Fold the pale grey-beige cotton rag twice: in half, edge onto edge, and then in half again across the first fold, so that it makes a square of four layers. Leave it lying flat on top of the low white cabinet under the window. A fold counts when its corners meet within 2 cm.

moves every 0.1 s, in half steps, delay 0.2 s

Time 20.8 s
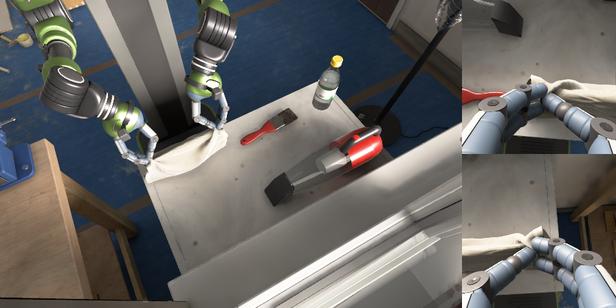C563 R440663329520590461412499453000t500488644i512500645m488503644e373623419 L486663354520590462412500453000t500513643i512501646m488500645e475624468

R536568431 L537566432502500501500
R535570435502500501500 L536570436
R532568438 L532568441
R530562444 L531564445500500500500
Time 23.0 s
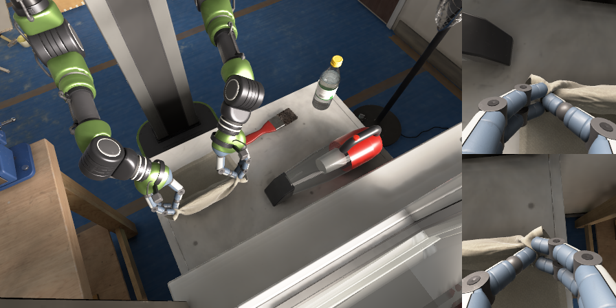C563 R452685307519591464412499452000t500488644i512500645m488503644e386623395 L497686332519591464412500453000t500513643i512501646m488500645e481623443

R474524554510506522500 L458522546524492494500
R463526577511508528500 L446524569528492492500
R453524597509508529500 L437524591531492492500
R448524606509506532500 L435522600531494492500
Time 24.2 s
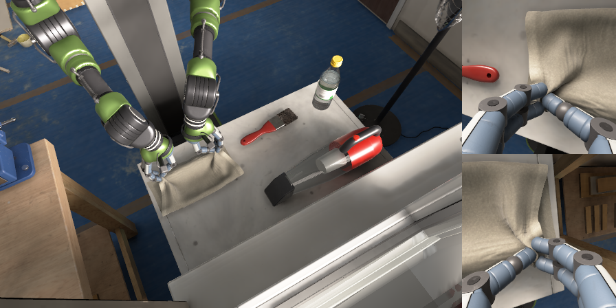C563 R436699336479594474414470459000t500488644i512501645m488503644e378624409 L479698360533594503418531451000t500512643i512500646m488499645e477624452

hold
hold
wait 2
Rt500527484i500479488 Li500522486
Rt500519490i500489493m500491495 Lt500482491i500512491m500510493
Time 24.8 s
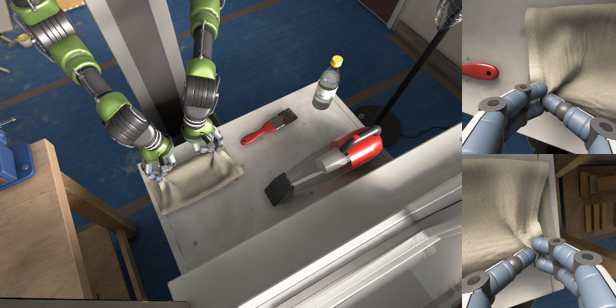C563 R436699337479594474414470459000t500488644i512501645m488503644e378624409 L479698360533594504418530451000t500512643i512500646m488499645e477624451

Rt500502498i500507499m500507501 Lt500498498i500493498m500492499
Rt500490501i500520501m500518502 Lt500510502i500479500m500480501
Rt500487502i500522502m500520503 Lt500513503i500477501m500478502
Rt500486502i500519501m500517502 Lt500514503i500480501m500482502
Rt500494501i500508501m500507501 Lt500506501i500491501m500492501
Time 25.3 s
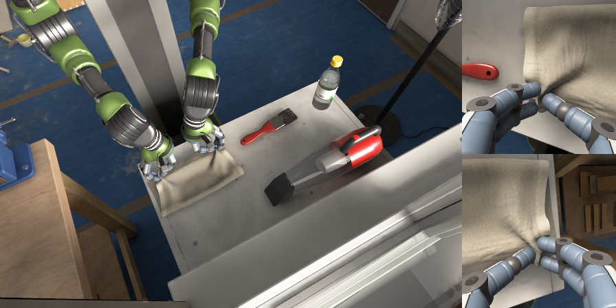C563 R436699337479594474414470459017t500482645i512515646m488516646e378624409 L479698360533594504418530451016t500518644i512485646m488484646e477624451

Ri500502500 Li500498500m500499500
Rm500499500 Lt500499500m500501500
R499498502
R497496500 L500498503i500501500
R496494499 L503494503
R496492499 L505490504
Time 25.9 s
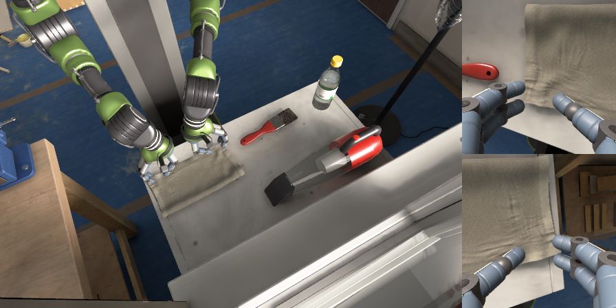C563 R436698337479594474414470459030t500476646i512523647m488523647e378624409 L479698360533594504418530451029t500524645i512477647m488477646e477624452

R496484499501498496500 L506484502496500505500
R498474496502498489500 L504476501491502508500
R499460492504496480500 L505462497485504514500
R502452486505496473500 L506452490482506518500
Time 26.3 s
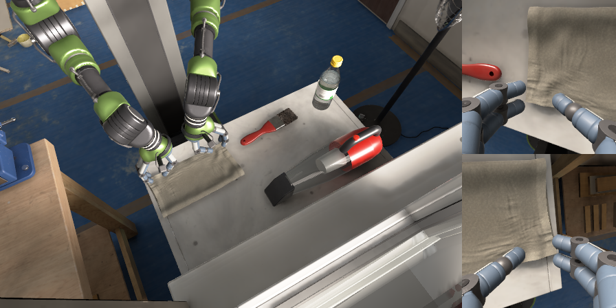C563 R436696336481595474414472458030t500476646i512523647m488523647e378624409 L480696360531595502418528450029t500524645i512477647m488477646e477624453

R502448473506494468500 L509448474476506522500
R502450457506494466500 L510450461473506522500
R503456450505494467500 L509456453475506520500
R502466452502494473500 L508466454477506517500
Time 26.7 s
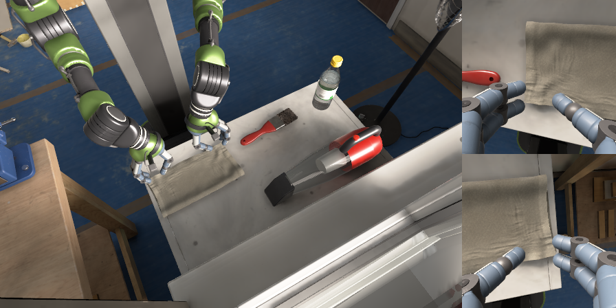C563 R437688332499597477412488455030t500476646i512523647m488523647e378624410 L481688356520597489414512451029t500523645i512477647m488477646e477624457

R502478467500496482500 L505478467485504511500
R500488484499498492500
hold
hold
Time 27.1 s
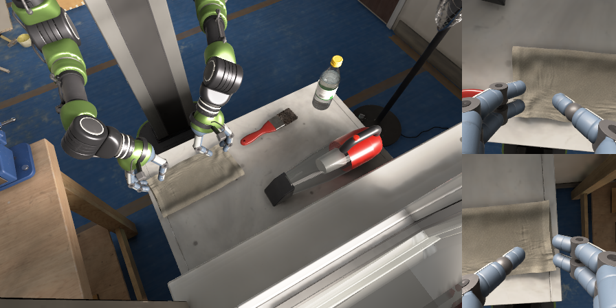C563 R437684325512597479412500452030t500476646i512523647m488523647e379624407 L482684349512597479412500452029t500523645i512477647m488477646e478624455

hold
hold
hold
R500500503
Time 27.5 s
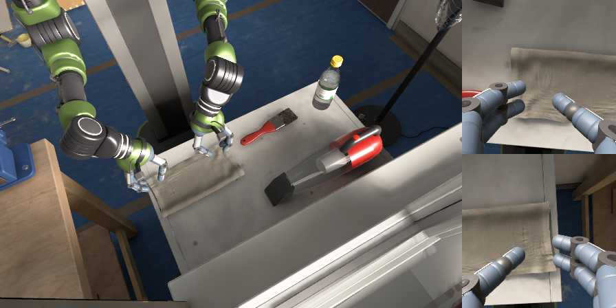C563 R437684325512597478412500452030t500476646i512523647m488523647e379624407 L482684350512597479412500452029t500523645i512477647m488477646e478624455

R500500503
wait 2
R480492493 L478500492
R456484483498500499500 L454502479
R430474471497500497500 L425502464502500501500
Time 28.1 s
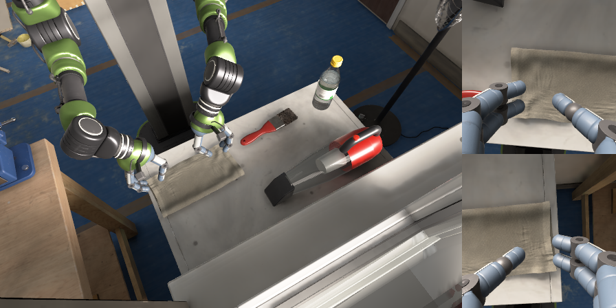C563 R437684325512597479412500452030t500476646i512523647m488523647e379624407 L481684349512597479412500452029t500523645i512477647m488477646e478624455

R415470464497500497500 L406504453502498501500
R402464458494500498500 L391506446502498501500
R394462454 L384508445502498501500
R396462455496498499500 L382514444
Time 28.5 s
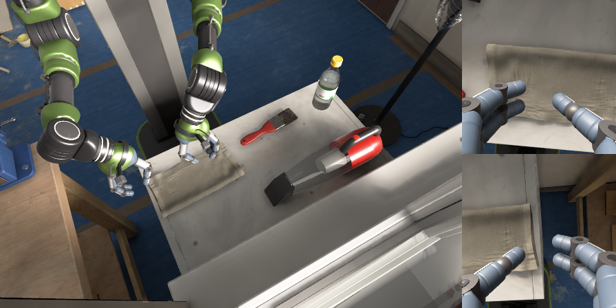C563 R424679319513596477412501452030t500476646i512523647m488523647e379624407 L467685342512597480412501452029t500523645i512477647m488477646e477624448

R402464458496498499500 L384522445502500504500
R417468465496498499500 L393528450502500504500
R430474471 L404532455
R449480480497500500500 L422530465
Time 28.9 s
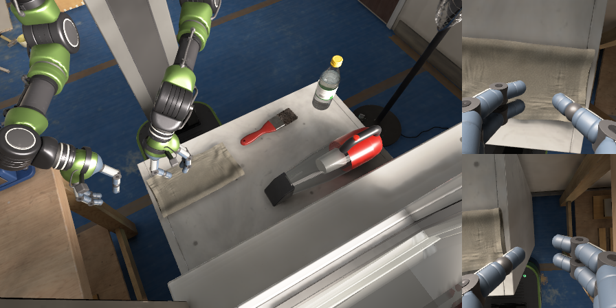C563 R407673312515595474413501451030t500476646i512523647m488523647e379624404 L448688332511598481413500451029t500523645i512477647m488477646e473621436

R466486487 L441526473
R483490496 L465516486
hold
hold
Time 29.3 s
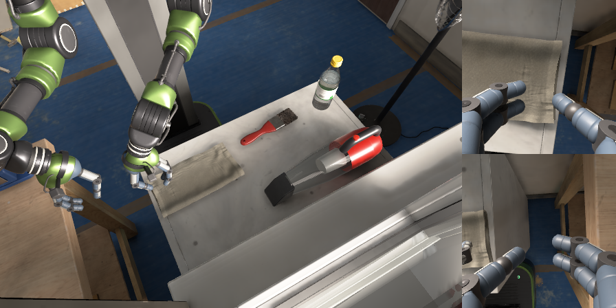C563 R400671309515595473413500451030t500476646i512523647m488523647e379624401 L436693327511598482413500451029t500523645i512477647m488477646e468618427

R500498503
hold
hold
hold
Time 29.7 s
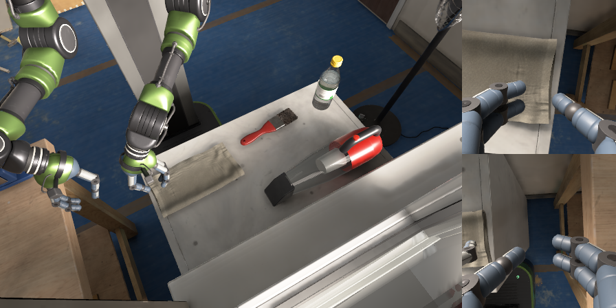C563 R400670309515595473413500451030t500476646i512523647m488523647e379624401 L436694327510598481413500451029t500523645i512477647m488477646e468618427

hold
R502498501
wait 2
L504514501506498502500
L507532501513498506500
L510548498516500509500
L511556499518500510500
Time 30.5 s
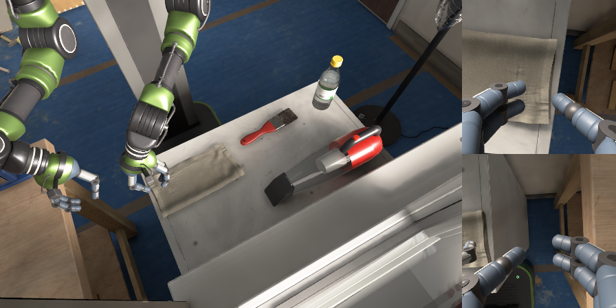C563 R400670308515595473413500451030t500476646i512523647m488523647e379624401 L436695327510598483413500451029t500523645i512477647m488477646e468617425

L510554501513500509500
L507548501510500506500
L506536502
L503526503
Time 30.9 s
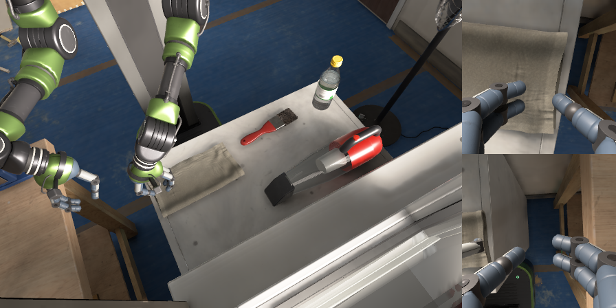C563 R400671308515595473413500451030t500476646i512523647m488523647e379624401 L437704326504600492413500451029t500523645i512477647m488477646e468613416

L502514504502500501500
hold
L502504504
R502498501
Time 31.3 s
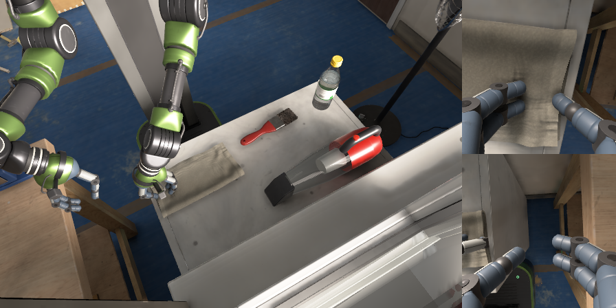C563 R400670308515595473413500451030t500476646i512523647m488523647e379624401 L438708326503600494413500451029t500523645i512477646m488478646e467612413

hold
Lm500499501
Lt500495500i500504500m500504500
hold
Li500504500
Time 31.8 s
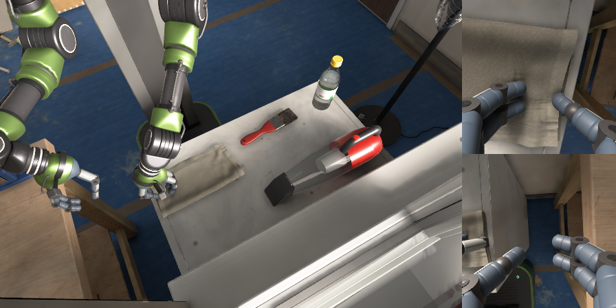C563 R400670308515595473413500451030t500476646i512523647m488523647e379624401 L438708326503600495413500451028t500523645i512478646m488478646e467611412

Lt500495500i500504500m500504500
L499504504i500504500
Lt500496500i500504500m500503501
Lt500496500i500504500m500503501
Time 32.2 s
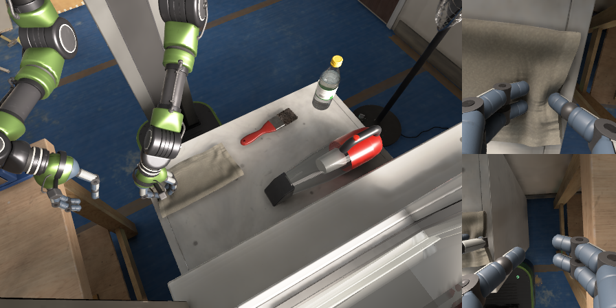C563 R400670308515595473413500451030t500476646i512523647m488523647e379624401 L438708326503600495413500451018t500517645i512482646m488482646e467611412

Lt500496500i500504500m500503501
Lt500496500i500504500m500504500
Lt500495500i500504500m500504500
Lt500495500i500504500m500504500
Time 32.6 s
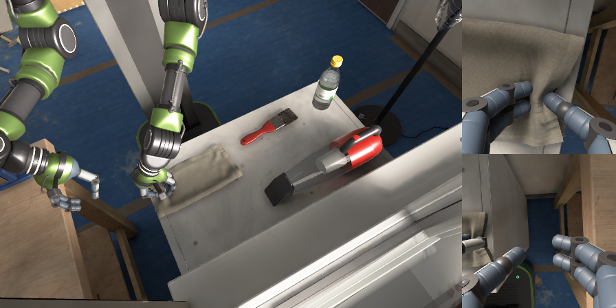C563 R400670308515595473413500451030t500476646i512523647m488523647e379624401 L438708326503600495413500451011t500513645i512485646m488485646e467611412

Lt500495500i500505500
Lt500499500i500505500m500504500
Li500506499m500500501
Li500507499m500499500
Li500507499
Lt500497499i500502499m500501500
L500504506t500486494i500510495m500510497
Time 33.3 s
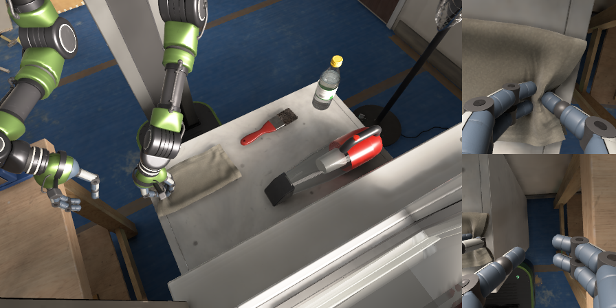C563 R400670308515595473413500451030t500476646i512523647m488523647e379624401 L438708326503600495413500451007t500512646i512490648m488486646e467611412

Lt500475486i500519490m500518492
Lt500469480i500525486m500524488
Lt500472482i500524487
Lm500521490
Li500523488
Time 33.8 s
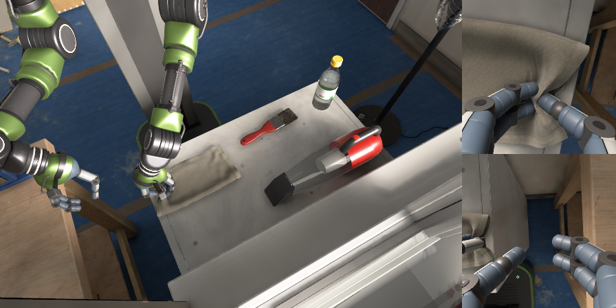C563 R400670308515595473413500451030t500476646i512523647m488523647e379624401 L438708326503600494413500451000t500507644i512491646m488490645e467611412

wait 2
L506478505496500505500
L514454512489502509500
L527428521483502517500
L542414531478504523500
L561416539474504527500
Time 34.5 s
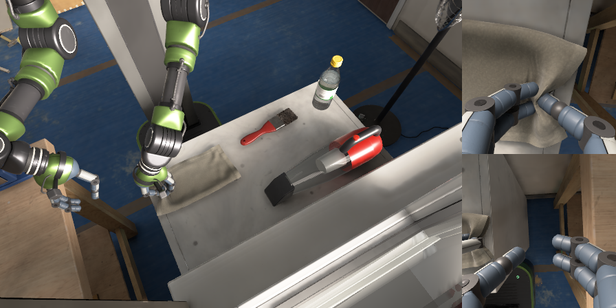C563 R400671308515595473413500451030t500476646i512523647m488523647e379624401 L439704327500600491413496451000t500507644i512491646m488490645e470616420

L574426545471506531500
L583440550470506532500
L589452553470506535500
L593474554470506535500
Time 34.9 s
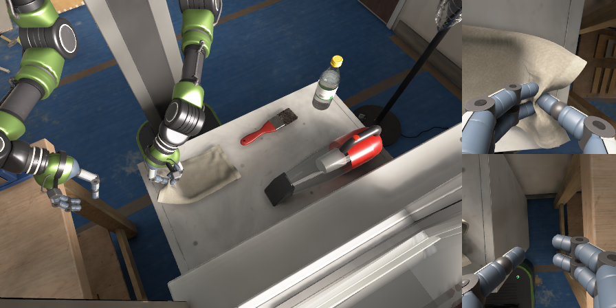C563 R400670309515595473413500451030t500476646i512523647m488523647e379624401 L448691332485596477414476455000t500507644i512491646m488491645e477622439

L596496557470506535500
L598524558470506535500
L599544556473504535500
L590556551477504530500
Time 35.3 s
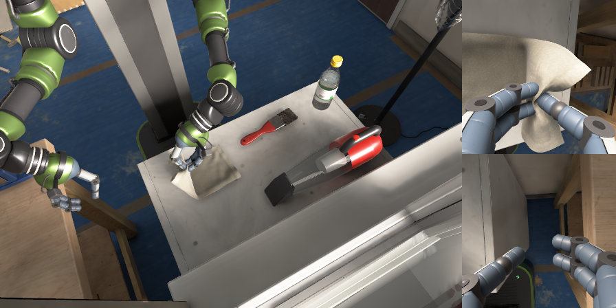C563 R400670308515595473413500451030t500476646i512523647m488523647e379624401 L463687341465586463420452465000t500507644i512492646m488491645e479624450

L580558545482504524500
L561554537487504518500
L545544528491502513500
L525528517
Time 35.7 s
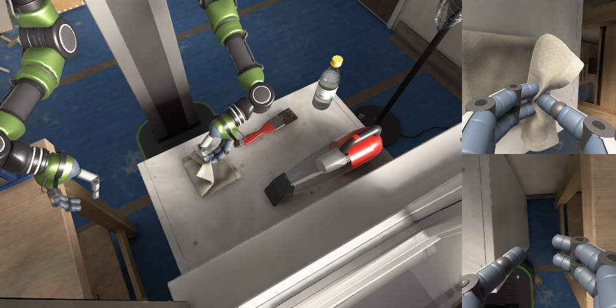C563 R400670308515595473413500451030t500476646i512523647m488523647e379624401 L478696349450573453429435474000t500507644i512492646m488491645e485623445

hold
hold
L500500503
hold
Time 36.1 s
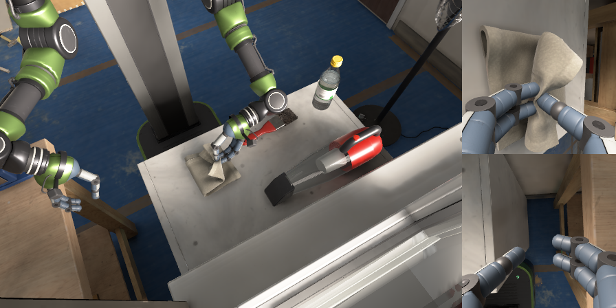C563 R400670308515595473413500451030t500476646i512523647m488523647e379624401 L482701352446569451432430477000t500507644i512492646m488491645e488622441

hold
L502498501t500478486i500519490m500516492
L502496501t500493494i500506496m500504497
L500494503t500511501i500490500m500490501
L502492504t500518502i500484501m500485502
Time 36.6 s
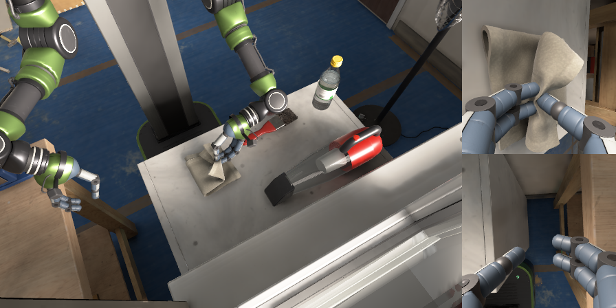C563 R400670308515595473413500451030t500476646i512523647m488523647e379624401 L483701352447569451432431476000t500507643i512492645m488491645e488622441

L506490505t500520503i500483502m500484502
L512486508t500512501i500489501m500490501
L516486512t500504500i500496500m500497500
L519484514
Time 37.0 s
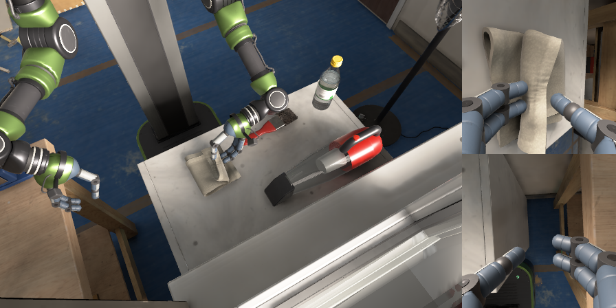C563 R400670308515595473413500451030t500476646i512523647m488523647e379624401 L483699352447569451432431476032t500525645i512476647m488476647e488622442

L525482517i500501500
L531476519
L533466520502500494500
L531454519506500490500
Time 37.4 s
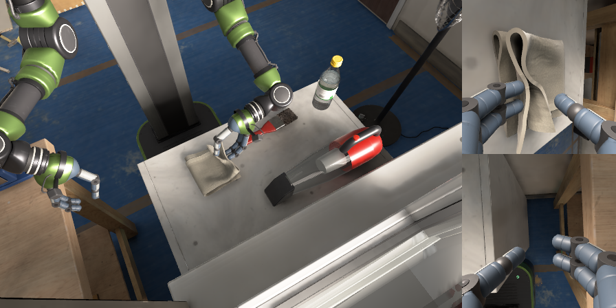C563 R400670308515595473413500451030t500476646i512523647m488523647e379624401 L488697354447569451432431476033t500526645i512476646m488476646e487623444

L529446512511500481500
L526446501517500475500
L513458479520498467500
L500476460523494464500
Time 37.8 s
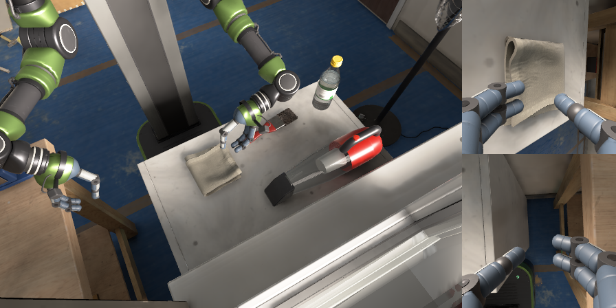C563 R400670309515595473413500451030t500476646i512523647m488523647e379624401 L493689357453576455426439473033t500526645i512476646m488476646e484624450

L488490447523492461500
L483498440521490463500
L481498442520492464500
L483498449516492469500
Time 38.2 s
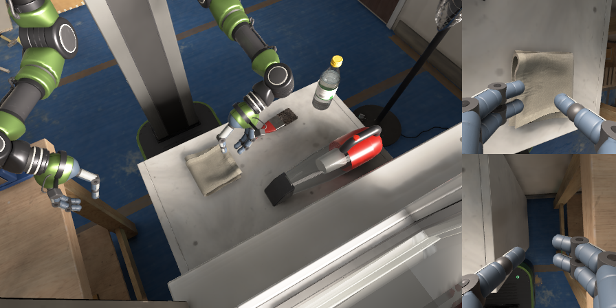C563 R400670308515595473413500451030t500476646i512523647m488523647e379624401 L493687349473590466416460463033t500526645i512476646m488476646e482624449

L486500459512494474500
L489500470510494479500
L493498481
hold
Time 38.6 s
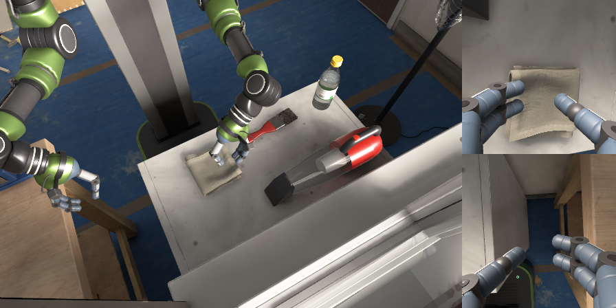C563 R400670308515595473413500451030t500476646i512523647m488523647e379624401 L491687341489596473413478457033t500526645i512476646m488476646e483623444

L498498499500500497500
hold
hold
L500500503
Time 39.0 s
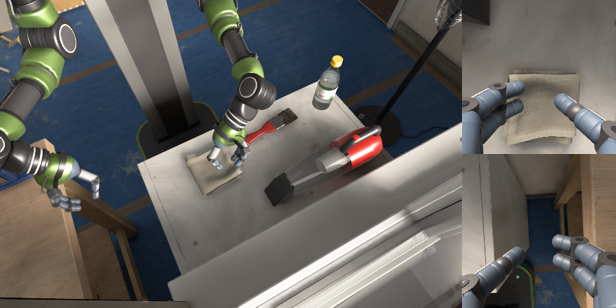C563 R400670308515595473413500451030t500476646i512523647m488523647e379624401 L490687340492596474412481456033t500526645i512476646m488476646e482623443

L500504513500500503500
L499510528503500505500
L498518548503500508500
L496526566505500510500
L494534577505500512500
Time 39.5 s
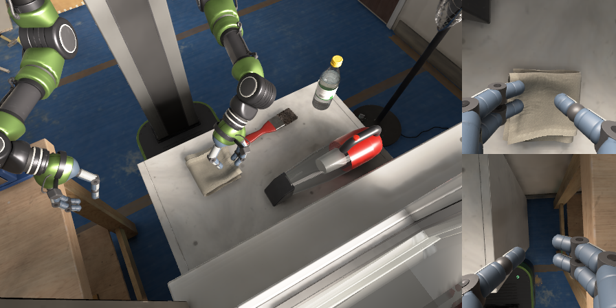C563 R400670308515595473413500451030t500476646i512523647m488523647e379624401 L490688342491596475413480456033t500526645i512476646m488476646e482623445

L494540587507500514500
L495546583508500515500
L494552571510500513500
L494556553509500511500
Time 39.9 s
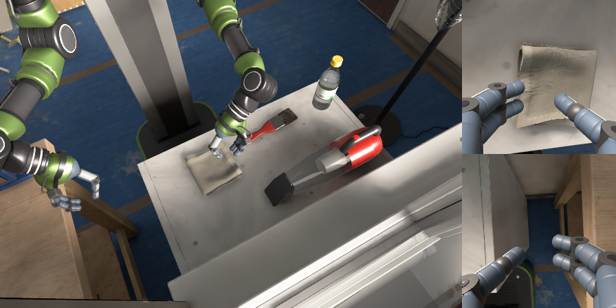C563 R400670309515595473413500451030t500476646i512523647m488523647e379624401 L489694355484596478414475455033t500526645i512476646m488476646e480624453

L495556533508500507500
L496550520506502505500
L497538510
L498524506
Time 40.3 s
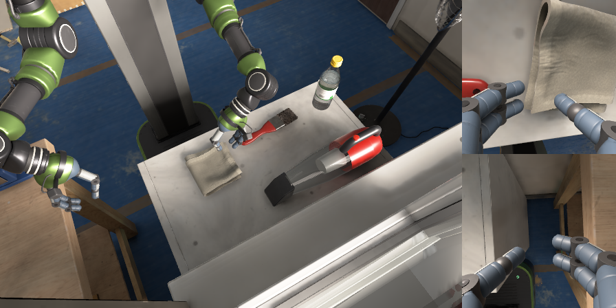C563 R400670308515595473413500451030t500476646i512523647m488523647e379624401 L488703364478596483416472454033t500526645i512476646m488476646e480624454

L497512503
hold
hold
hold
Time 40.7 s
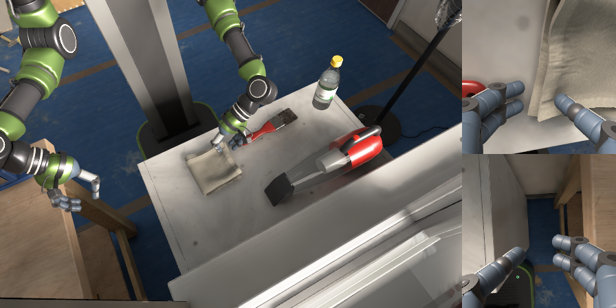C563 R400670308515595473413500451030t500476646i512523647m488523647e379624401 L488707364477596484416472454033t500526645i512476646m488476646e480624452

L497500500t500499500
L494500498t500499501
L491500495501498498500
L488500495
L487498494
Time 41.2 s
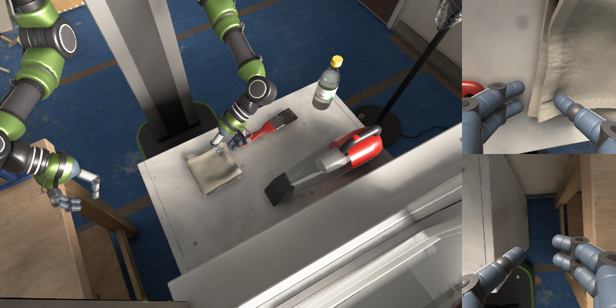C563 R400670308515595473413500451030t500476646i512523647m488523647e379624401 L487707364477596484416472454032t500525645i512476646m488476646e480624452

L487498494
L488498495
L488500495
L490500497t500501500
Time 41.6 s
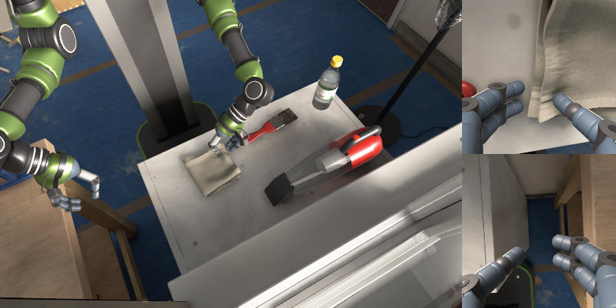C563 R400670308515595473413500451030t500476646i512523647m488523647e379624401 L485707363478596484416473453031t500524646i512476646m488476646e480624452

L490500497
hold
hold
Lt500501499
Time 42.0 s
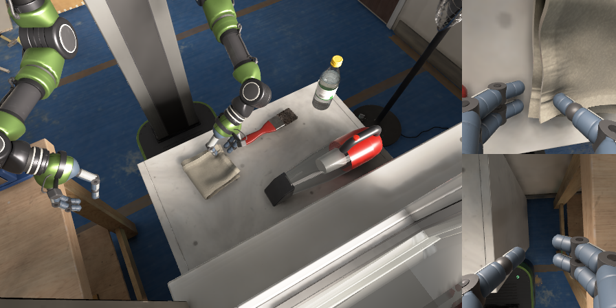C563 R400670308515595473413500451030t500476646i512523647m488523647e379624401 L483707362478596484416473453032t500525646i512476646m488476646e480624452

hold
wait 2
L502498504495498512500
L503496505488496524500
L505494507481494531500t500500501
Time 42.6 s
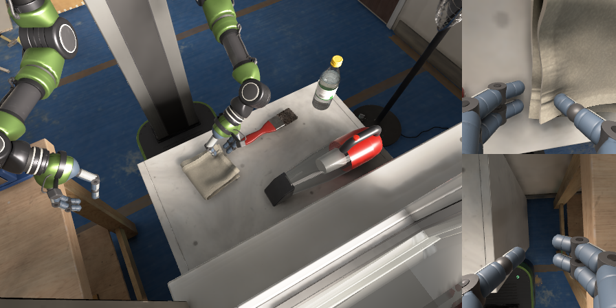C563 R400670308515595473413500451030t500476646i512523647m488523647e379624401 L483707362477596484416472453032t500525645i512476646m488476646e480624452

L505494504481492531500
L500496503486494522500
L496496499492496512500
L490498497
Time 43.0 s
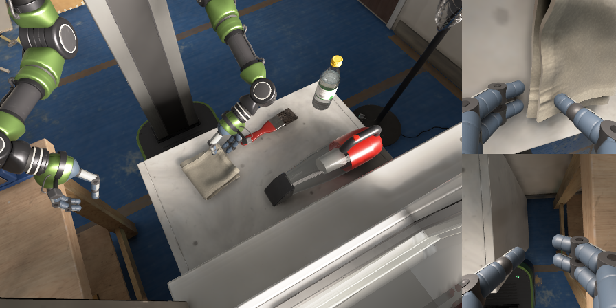C563 R400670308515595473413500451030t500476646i512523647m488523647e379624401 L483707362462588474425453454032t500525646i512476646m488476646e481624451

L488498495500498500500
L487500497500498500500
L488498495
L490498497
